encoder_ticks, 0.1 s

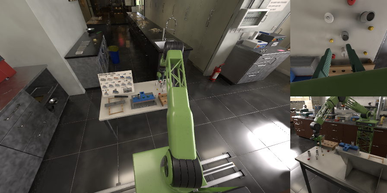R joints 14 63 72 0 46 -27, 1025 -234 134, -1 0 -100, 24 -97 0, 43. Torso joints 816. Base. Camera 18 179 938, 68 -13 -72, -19 -98 0
2203,2766,2864,2048,2568,1735,43,816,0,0,2048

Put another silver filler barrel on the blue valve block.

2215,2802,2815,2049,2575,1694,43,816,0,0,2048
